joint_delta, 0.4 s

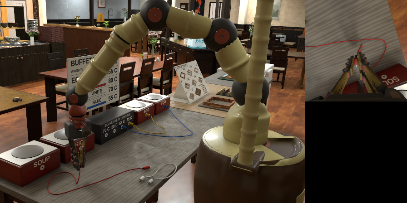R joints -28 33 31 78 0 37 50, 588 298 73, 0 0 -100, 38 93 0, 12. Torso joints 330. Base. Camera -246 1110 674, 51 -81 -28, -84 -54 4

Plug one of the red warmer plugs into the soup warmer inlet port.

R482573466416500542356488 B500500500
